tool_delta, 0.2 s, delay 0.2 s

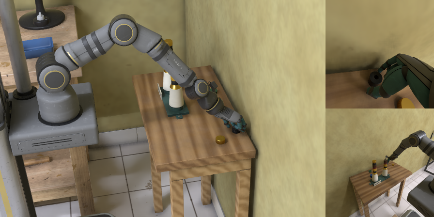R 205 1113 1533, 20 93 31, 84 0 -55, 28, tips 13 11 104, 13 67 105, 6 36 62. Base. Camera 1129, -2 55 83, 100 5 0

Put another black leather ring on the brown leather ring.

R500500502500500500493t500505500i500495500m500500500 B500500500
